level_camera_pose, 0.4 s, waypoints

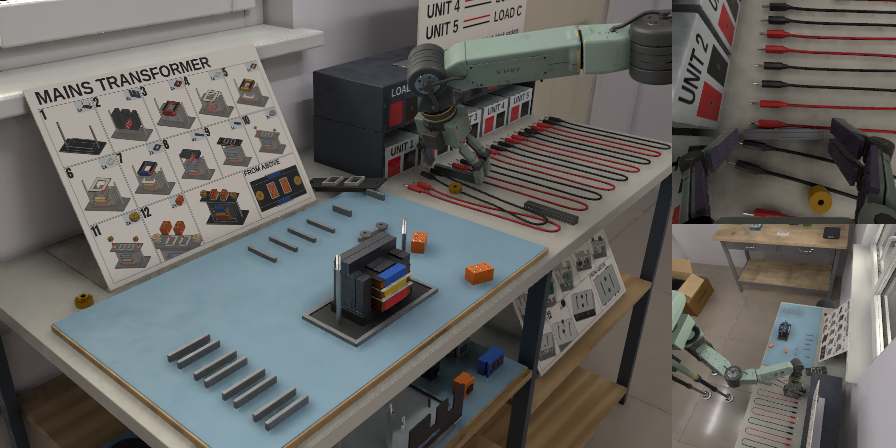R 232 490 1247, 32 87 39, 77 0 -64, 107. Base. Camera 512, 0 44 90, 100 0 0
R558623562532587539577500436107 B500500500

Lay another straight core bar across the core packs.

R558622562532587538576500436056
